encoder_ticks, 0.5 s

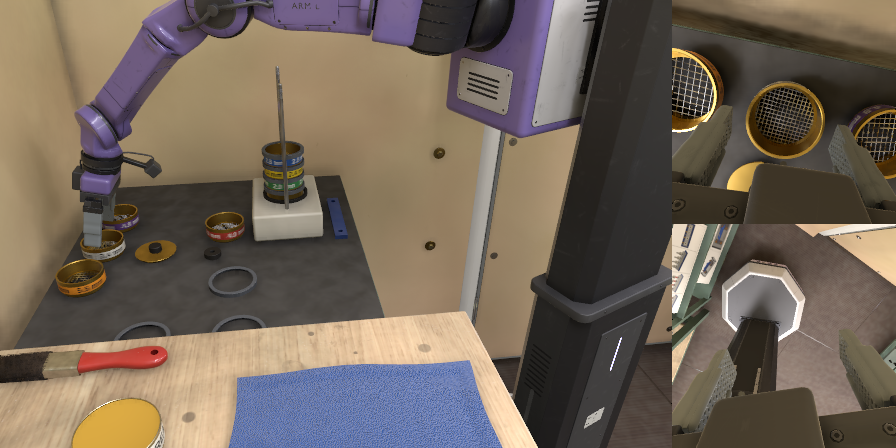R joints 154 31 56 136 -23 -74 77, 290 -80 1126, 0 0 -100, 34 -94 0, 94. L joints 104 53 1 53 -18 -40 47, 458 702 842, 9 22 -97, 93 -37 0, 88. Torso joints 826. Base. Camera -528 729 1339, 76 -42 -49, -48 -88 -1
3804,2399,2684,3597,1781,1211,2924,94,3229,2654,2062,2653,1841,1590,2587,88,826,0,0,2048

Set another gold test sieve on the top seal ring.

3804,2398,2684,3596,1782,1211,2923,94,3175,2648,2095,2619,1858,1592,2578,88,826,0,0,2048
